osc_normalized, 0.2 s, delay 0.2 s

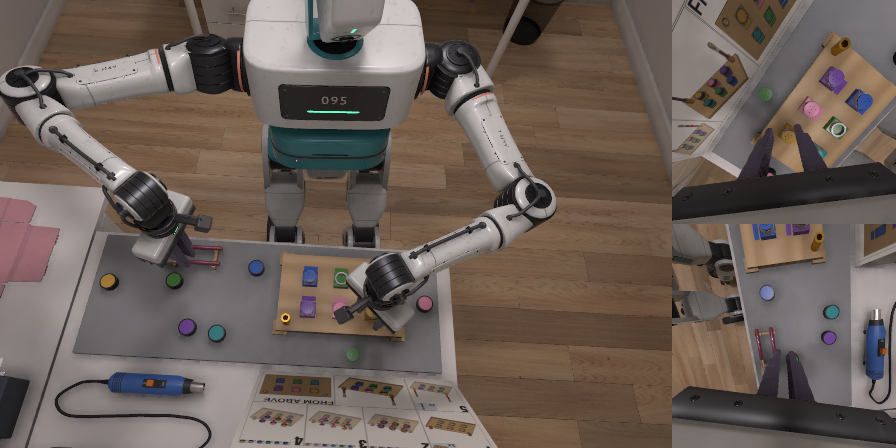R 372 -302 132, 0 0 -100, 94 -33 0, 13. L 485 84 81, 0 0 -100, -75 -66 0, 39. Base. Camera 706 -34 989, -43 5 -90, 2 100 5

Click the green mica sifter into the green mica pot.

[0.000, 0.000, 0.000, 0.000, 0.000, 0.000, 0.80, 0.155, -0.076, -0.103, 0.000, 0.000, 0.000, 0.36, 0.000, 0.000, 0.000]
